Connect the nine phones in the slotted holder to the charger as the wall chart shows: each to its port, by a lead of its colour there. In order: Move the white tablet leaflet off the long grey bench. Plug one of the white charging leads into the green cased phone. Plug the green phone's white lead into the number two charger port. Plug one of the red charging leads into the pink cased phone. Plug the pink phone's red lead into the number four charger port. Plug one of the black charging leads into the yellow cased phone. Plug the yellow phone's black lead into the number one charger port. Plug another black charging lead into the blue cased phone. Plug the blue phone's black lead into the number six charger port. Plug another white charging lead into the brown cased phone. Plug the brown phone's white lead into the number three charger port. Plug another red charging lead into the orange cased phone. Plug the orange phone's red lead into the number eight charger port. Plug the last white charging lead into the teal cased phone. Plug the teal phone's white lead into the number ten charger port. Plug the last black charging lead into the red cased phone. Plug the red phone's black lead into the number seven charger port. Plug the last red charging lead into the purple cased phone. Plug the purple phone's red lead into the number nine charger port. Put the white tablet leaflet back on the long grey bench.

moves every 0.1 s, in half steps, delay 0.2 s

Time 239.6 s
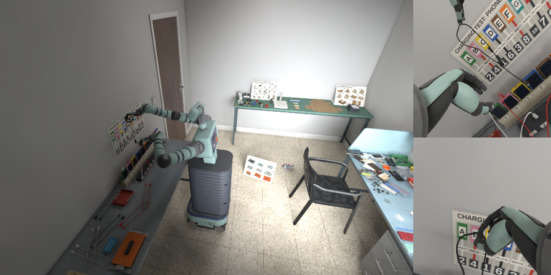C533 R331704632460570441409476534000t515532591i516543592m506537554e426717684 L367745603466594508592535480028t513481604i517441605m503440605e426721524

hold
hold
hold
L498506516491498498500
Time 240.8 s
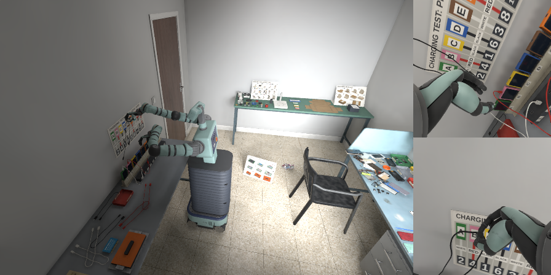C533 R331704632460570441409476534000t515532591i516543592m506537554e426717684 L358756622476587457596515475028t513481604i517441605m503440605e402721561

L470512558448492495500
L456516549450494499500
L445522538451498504500
L434528519451500507500
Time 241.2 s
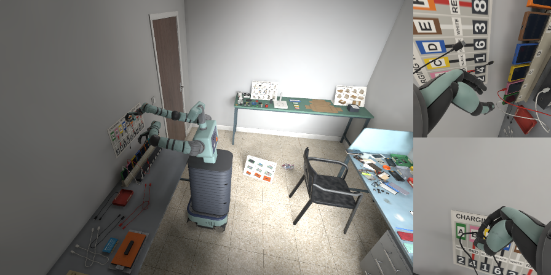C533 R331704632460570441409476534000t515532591i516543592m506537554e426717684 L352759633483568428598502478028t513481604i517441605m503440605e399720584

L432528505456500511500
L447520496467502509500
L465512495477504507500
L484504498
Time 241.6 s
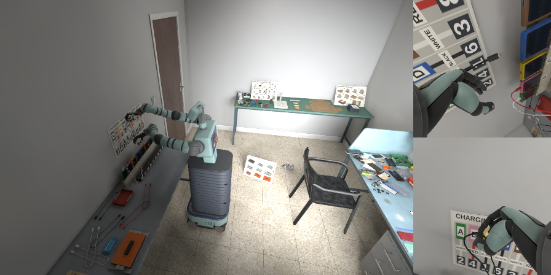C533 R331704632460570441409476534000t515532591i516543592m506537554e426717684 L336764636482536409598499480028t513481604i517441605m503440605e402733607

L497500498496502502500
hold
hold
hold
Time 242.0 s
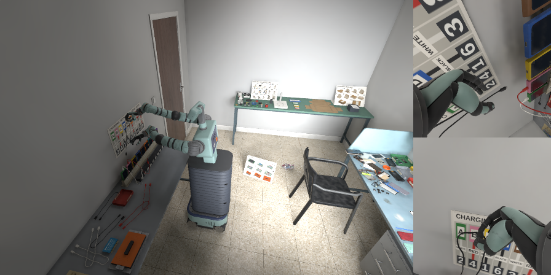C533 R331704632460570441409476534000t515532591i516543592m506537554e426717684 L333765636480531407598500479028t513481604i517441605m503440605e403735610

hold
hold
L507498498
hold
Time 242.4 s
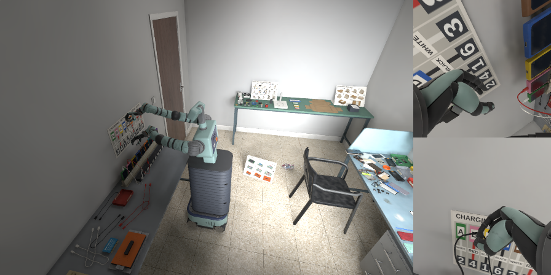C533 R331704632460570441409476534000t515532591i516543592m506537554e426717684 L333765636480531407598500479028t513481604i517441605m503440605e403735610

hold
hold
hold
hold
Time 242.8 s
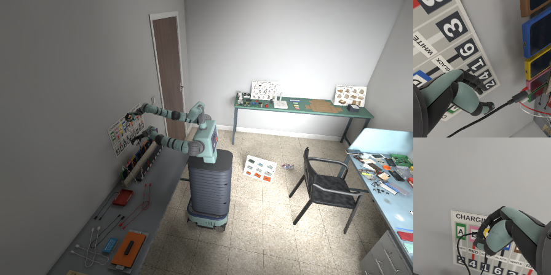C533 R331704632460570441409476534000t515532591i516543592m506537554e426717684 L334765636480531407598500479028t513481604i517441605m503440605e402735609

hold
hold
hold
hold
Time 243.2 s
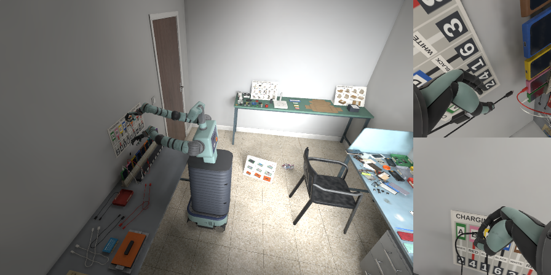C533 R331704632460570441409476534000t515532591i516543592m506537554e426717684 L334765636480531407598500479028t513481604i517441605m503440605e402735609

hold
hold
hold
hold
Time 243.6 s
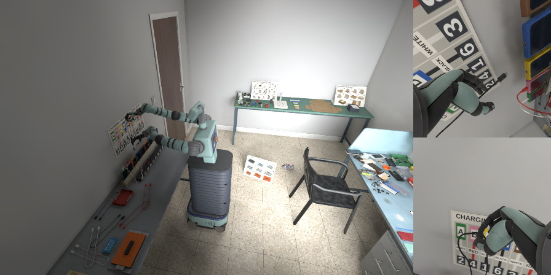C533 R331704632460570441409476534000t515532591i516543592m506537554e426717684 L334765636480531407598500479028t513481604i517441605m503440605e402735609

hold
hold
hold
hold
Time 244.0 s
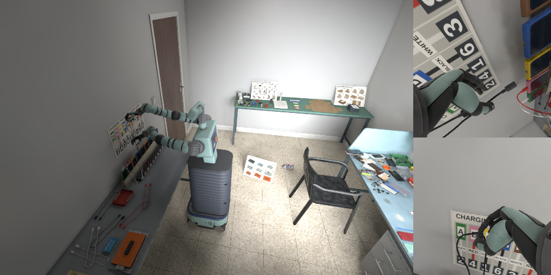C533 R331704632460570441409476534000t515532591i516543592m506537554e426717684 L334765636480531407598500479028t513481604i517441605m503440605e402735609

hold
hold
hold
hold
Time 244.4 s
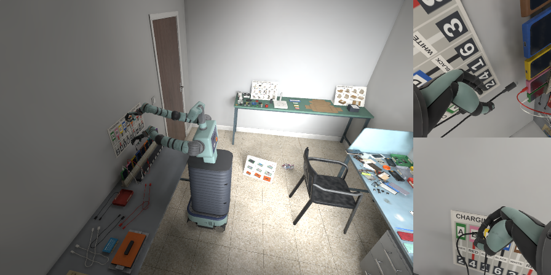C533 R331704632460570441409476534000t515532591i516543592m506537554e426717684 L334765636480531407598500479028t513481604i517441605m503440605e402735609

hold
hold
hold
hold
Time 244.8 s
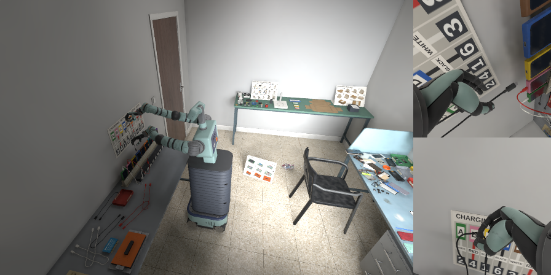C533 R331704632460570441409476534000t515532591i516543592m506537554e426717684 L334765636480531407598500479028t513481604i517441605m503440605e402735609

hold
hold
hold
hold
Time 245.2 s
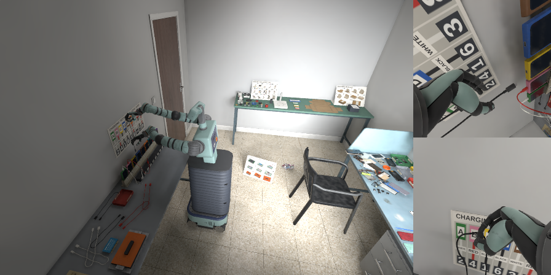C533 R331704632460570441409476534000t515532591i516543592m506537554e426717684 L334765636480531407598500479028t513481604i517441605m503440605e402735609

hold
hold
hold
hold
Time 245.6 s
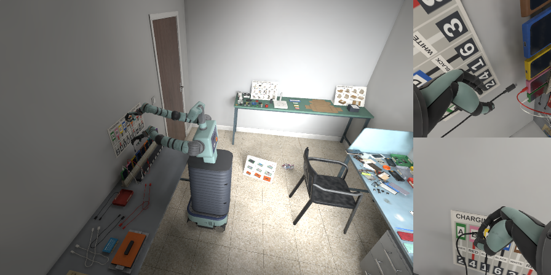C533 R331704632460570441409476534000t515532591i516543592m506537554e426717684 L334765636480531407598500479028t513481604i517441605m503440605e402735609

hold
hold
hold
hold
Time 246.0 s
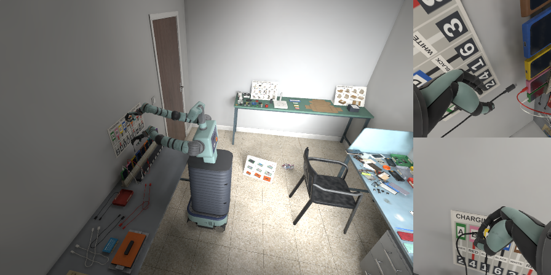C533 R331704632460570441409476534000t515532591i516543592m506537554e426717684 L334765636480531407598500479028t513481604i517441605m503440605e402735609

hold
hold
L504514495500502500500
L505532491500504500500
L504542488500506500500
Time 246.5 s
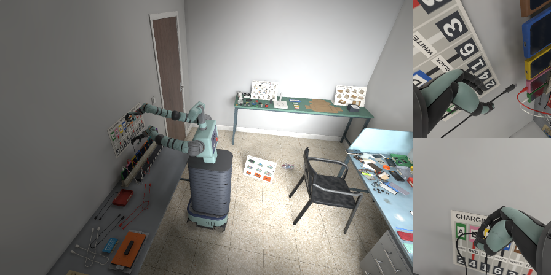C533 R331704632460570441409476534000t515532591i516543592m506537554e426717684 L334766636480531407598500479028t513481604i517441605m503440605e402736609

L502546484500506500500
L502538481
L502528481
L504512488
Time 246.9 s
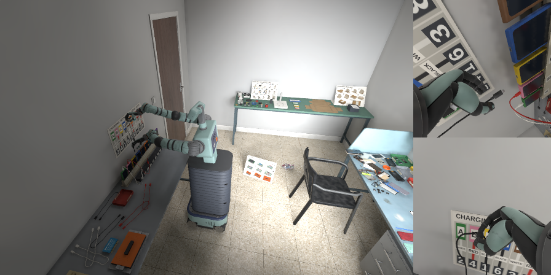C533 R331704632460570441409476534000t515532591i516543592m506537554e426717684 L333776633476530408597500475028t513481604i517441605m503440605e401741605

hold
hold
hold
L503498500
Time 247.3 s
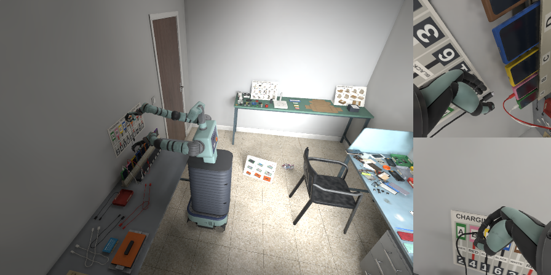C533 R331704632460570441409476534000t515532591i516543592m506537554e426717684 L333779631476531408597500475028t513481604i517441605m503440605e400741603

Lt500498500i500502500m500502500
L502496497i500501500m500501500
L501496496t501492499i500504500m500502500
L501498496t500499500i501500500m500501500
L501498496t500494499i500504499m500502499
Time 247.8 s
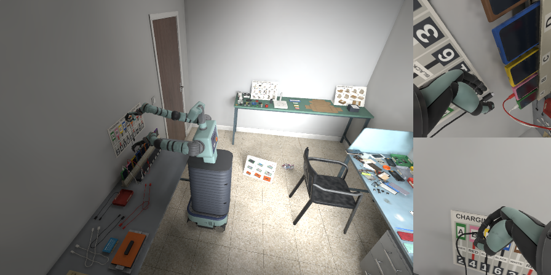C533 R331704632460570441409476534000t515532591i516543592m506537554e426717684 L333779631476531408597500475025t513480604i517442605m503441605e400741603

Lt499501501i500501500m500501500
Lt500497500i500502500
Lt501492498i500506499m500503500
Lt500497500i500503500m500504500
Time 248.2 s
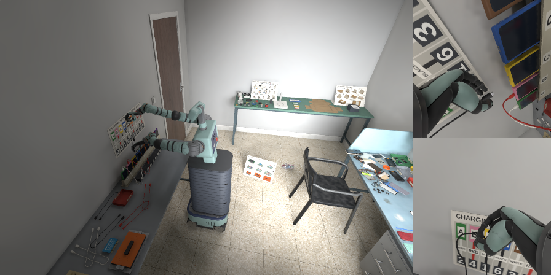C533 R331704632460570441409476534000t515532591i516543592m506537554e426717684 L332779630476531408597500475019t513476604i518445605m504443605e400742603

Lt499499501i500503501m500504501
Lt499501501i500502501m500504500
Lt500498500i500504500m500505500
Lt500496500i500505500m500505500
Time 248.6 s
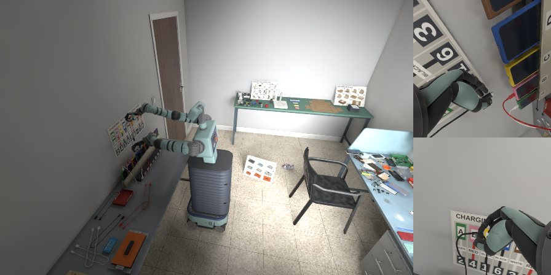C533 R331704632460570441409476534000t515532591i516543592m506537554e426717684 L332779630476531408597500475012t513472604i518449605m504447605e400742603

Li500505500m500505500
Lt500497500i500505500m500505500
Lt500501500i500505500m500505500
Lt500497499i500503499m500501499
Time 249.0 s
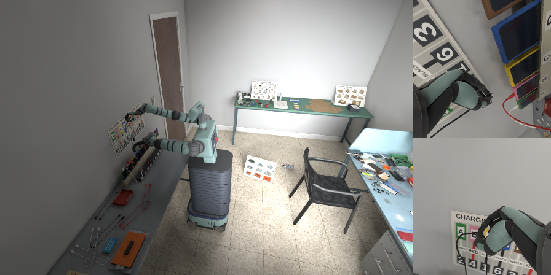C533 R331704632460570441409476534000t515532591i516543592m506537554e426717684 L332779630476531408597500475004t513470604i518454606m504452605e400742603

Lt501489496i499506497m500502498
Lt502482493i499510495m500503497
Lt502482493i499509494m500505497
Lt502484494i499509495m500505499
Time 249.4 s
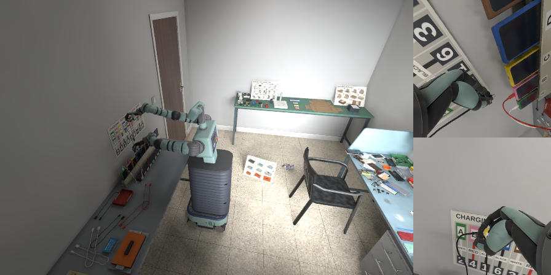C533 R331704632460570441409476534000t515532591i516543592m506537554e426717684 L332779630476531408597500475000t513467603i517460605m503455604e400742603

Lt503488496i500507496m500502500
Lt502500499i502499499m500494501
Lt502513502i502489501m500489501
Lt501518502i501484501m500485501
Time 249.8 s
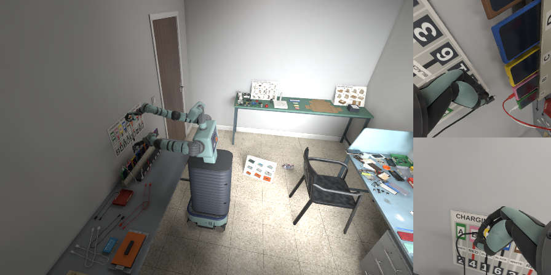C533 R331704632460570441409476534000t515532591i516543592m506537554e426717684 L332779630476531408597500475000t511463603i516457605m503457604e400742603

Lm500488501
Li501492500
Lt500503500
hold
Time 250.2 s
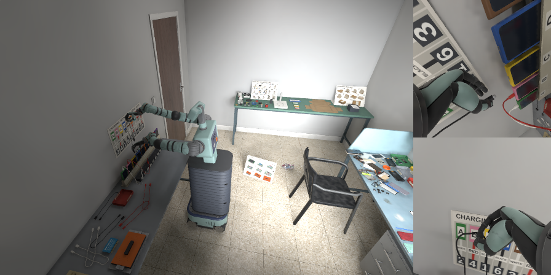C533 R331704632460570441409476534000t515532591i516543592m506537554e426717684 L332779630476531408597500475024t513479604i517442606m503442605e400742603

hold
hold
hold
hold
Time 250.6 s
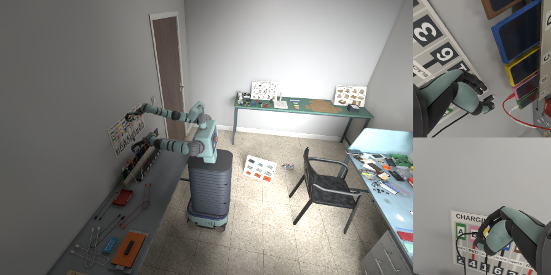C533 R331704632460570441409476534000t515532591i516543592m506537554e426717684 L332779630476531408597500475028t513481604i518440606m503440605e400742603

L505494507
L508490519500498500500
L509484527500496500500
L509480530500494500500
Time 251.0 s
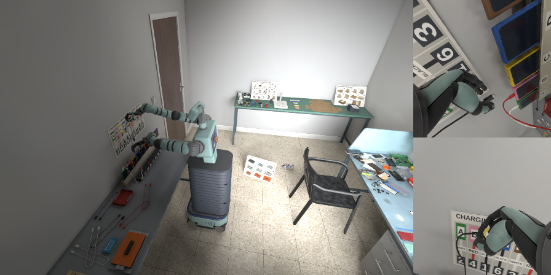C533 R331704632460570441409476534000t515532591i516543592m506537554e426717684 L333779631476531408597500475028t513481604i518440606m503440605e401742605

L509468525
L507450513502498501500
L506446505
L506454499e502474504
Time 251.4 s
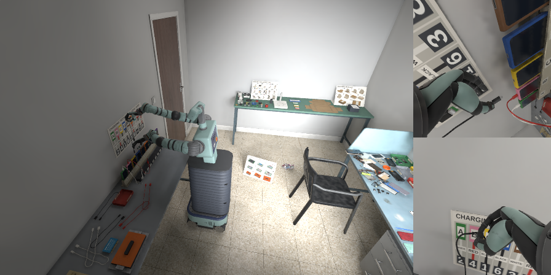C533 R331704633460570441409476534000t515532591i516543592m506537554e426717684 L334773637480531407598499478028t513481604i518440606m503440605e403740611

L504468498
hold
hold
hold
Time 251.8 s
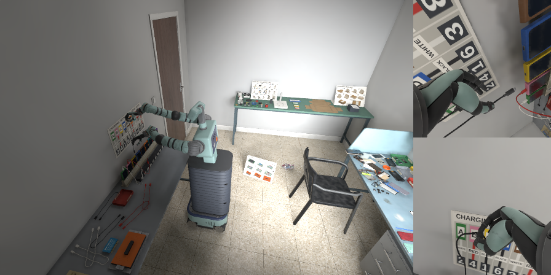C533 R331704632460570441409476534000t515532591i516543592m506537554e426717684 L334765638480532407598500479028t513481604i518440606m503440605e403736611

hold
hold
hold
hold
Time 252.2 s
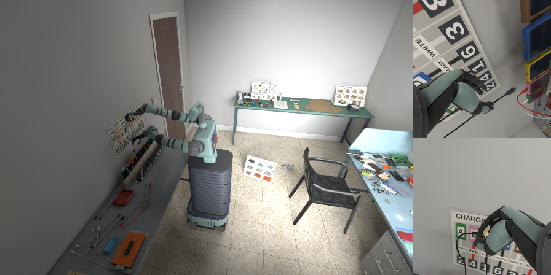C533 R331704632460570441409476534000t515532591i516543592m506537554e426717684 L334766638480531407598500479028t513481604i518440606m503440605e403736611

L503514492499502502500
L502534484499504502500
L502544478500506500500
L501548473501506498500
L500538472
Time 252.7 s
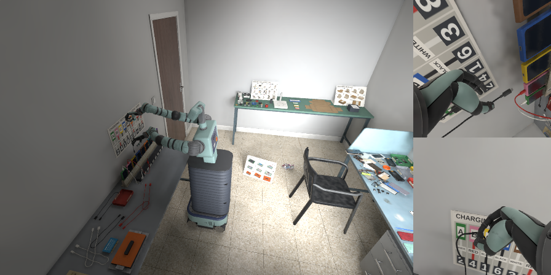C533 R331704632460570441409476534000t515532591i516543592m506537554e426717684 L334771636478531408597500477028t513481604i518440606m503440605e401739607

L500524472
L501510483
hold
hold
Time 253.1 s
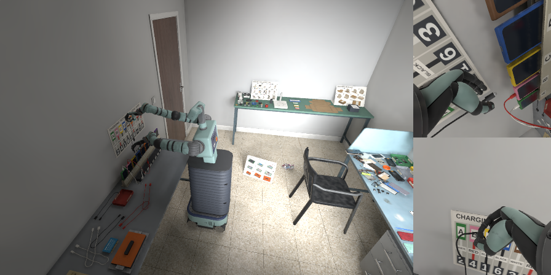C533 R331704632460570441409476534000t515532591i516543592m506537554e426717684 L333779630476531408597500474028t513481604i518440606m503440605e400741602

hold
hold
hold
hold
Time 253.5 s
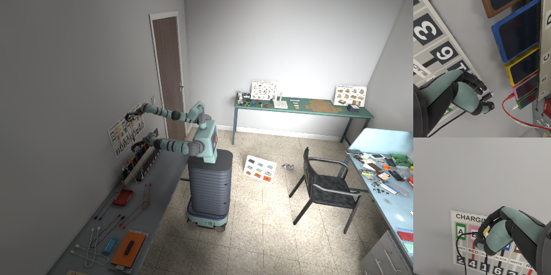C533 R331704632460570441409476534000t515532591i516543592m506537554e426717684 L333779630476531408597500475028t513481604i518440606m503440605e400741602

L504494501
hold
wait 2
L501498496t500498500i500502500
L498498493t500493499i500505499m500502500
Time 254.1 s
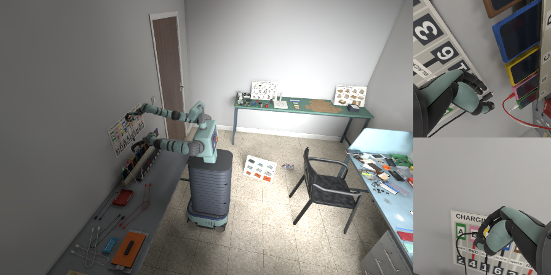C533 R331704632460570441409476534000t515532591i516543592m506537554e426717684 L333779630476532408597500475028t513481604i518440606m503440605e400741602

L499498494t500497500i500503500
L501498496t500496499i500503499
Lt501490498i500507499m500504499
Lt500499500i500501500m500501500
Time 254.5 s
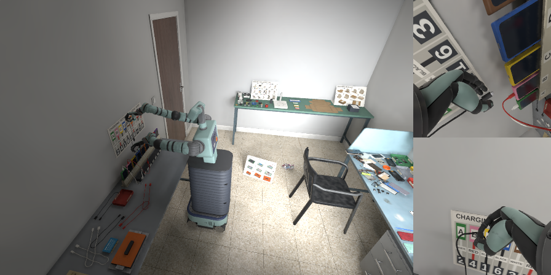C533 R331704632460570441409476534000t515532591i516543592m506537554e426717684 L332779629476532408597500475021t513477604i518444605m503442605e400741601

Lt500496499i500503499m500502499
Lt499501502i500502501m500504501
Lt500500501
Lt500499501i500503501m500504501
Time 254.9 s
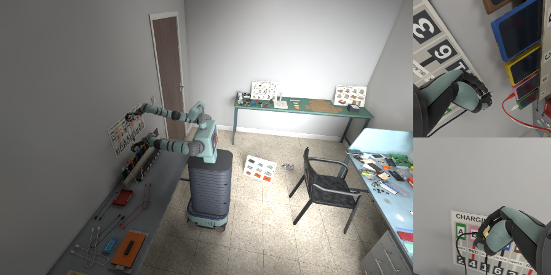C533 R331704632460570441409476534000t515532591i516543592m506537554e426717684 L332779629476531408597500475012t513472603i518448605m503445605e400741601

Lt500496500i500505500m500506500
Lt500496500i500506500m500506500
Lt500496500i500506500m500506500
Lt500501500i500502500m500506500
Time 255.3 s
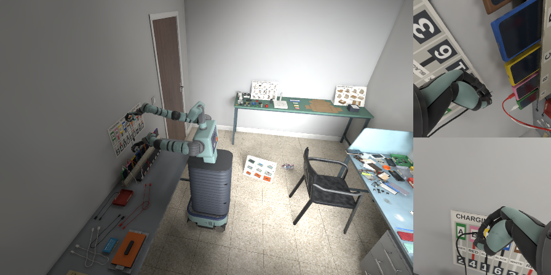C533 R331704632460570441409476534000t515532591i516543592m506537554e426717684 L332779629476531408597500475005t513470605i518453606m503452606e400741601

Lt500494498i499505498m500502499
Lt501486495i499509496m501503497
Lt502479491i499512494m501504496
hold
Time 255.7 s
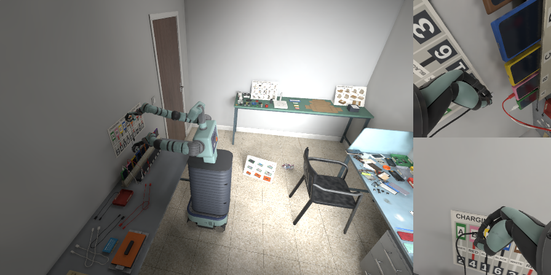C533 R331704632460570441409476534000t515532591i516543592m506537554e426717684 L332779629476531408597500475002t513470605i517455606m503454606e400741601

Lm500506497
Lt502482493i499513495
hold
hold
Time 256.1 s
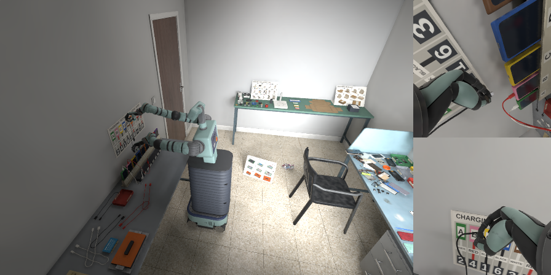C533 R331704632460570441409476534000t515532591i516543592m506537554e426717684 L332779629476531408597500475001t513468604i518455605m504453605e400741601

hold
Lt501490497i499506498m500503499
Lt500499500i500499500m500500501
Lt500501500i500499500m500499500
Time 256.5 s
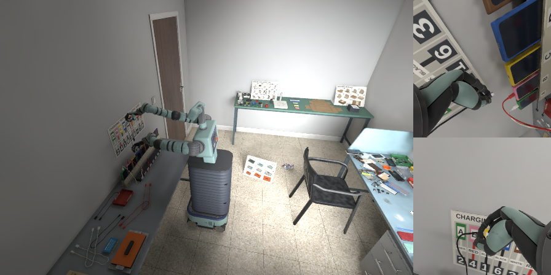C533 R331704632460570441409476534000t515532591i516543592m506537554e426717684 L332779629476531408597500475002t513469604i519455606m503453605e400741601

Lt500501499i500498499m500498499
Lt500502499i500498499m500498499
Lt500502500i500497500m500497500
Lt500508500i500490500m500492500
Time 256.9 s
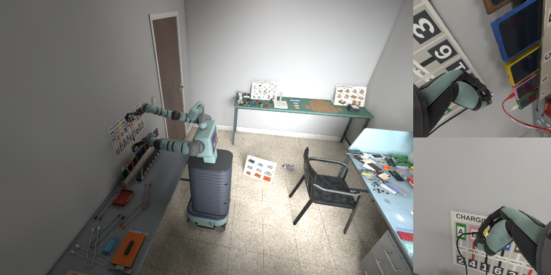C533 R331704632460570441409476534000t515532591i516543592m506537554e426717684 L332779629476531408597500475006t512471604i519453605m503452605e400741601

Lt500510500i499488500m500490500
Lt500508500i499491500
hold
hold
